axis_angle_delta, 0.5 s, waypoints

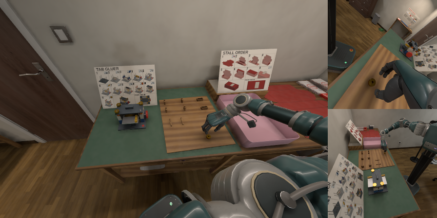R 275 -450 73, 0 0 -100, 38 92 0, 42, tips 15 18 125, 24 75 125, 6 75 125, -10 40 66, -21 39 60. Base. Head -30 47. Camera 119 -46 621, 59 -34 -73, -50 -86 0

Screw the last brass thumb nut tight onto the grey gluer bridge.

position: -0.3 0.4 -1.1; rotation: -0.01 -0.21 -0.98 1.0; gripper: 3.3; thumb: 0.0 0.8 -0.1; index: -0.1 -0.3 0.0; middle: 0.0 -0.4 -0.1; ring: 0.0 0.0 -0.2; little: 0.0 0.1 -0.2
base: 0.0 0.0 0.0
